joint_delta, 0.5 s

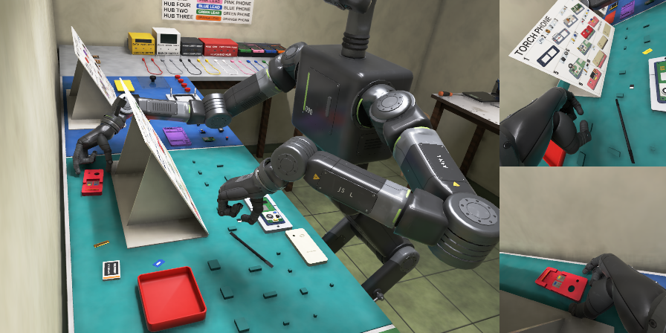R joints 44 28 -19 62 70 -56 10, 643 -231 17, 2 68 -73, 100 -4 0, 44, tips 15 6 124, 15 87 125, 6 43 75, -10 40 66, -22 39 60. L joints 53 72 -52 129 80 -60 2, 380 216 108, 0 0 -100, -65 76 0, 4, tips 17 -33 107, 18 -61 108, 6 -43 74, -10 -40 66, -21 -39 59. Torso joints 278. Base. Camera 695 879 634, -39 -79 -47, -92 38 12

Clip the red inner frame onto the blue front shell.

R498493495507490505513501t500500500i500500500m500500500r500500500l500499500 Lt500500500i499500500m500500500r500500500l500500499
